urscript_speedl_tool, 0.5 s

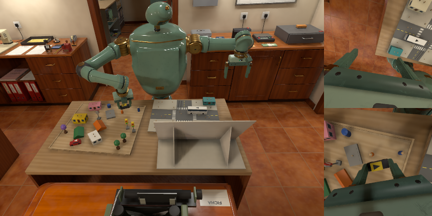R -263 724 987, -10 95 29, 95 1 31, 57. L 405 570 1031, 0 100 0, -100 0 2, 110. Base. Camera 812, -3 61 79, 100 4 0

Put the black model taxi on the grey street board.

speedl(in_tool([-0.097, 0.212, -0.032, -0.12, 0.00, 0.37]), a=5) # right
rq_move(144) # right
speedl(in_tool([0.000, 0.000, 0.000, 0.00, 0.00, 0.00]), a=5) # left
rq_move(0) # left
set_base([0.000, 0.000, 0.000])
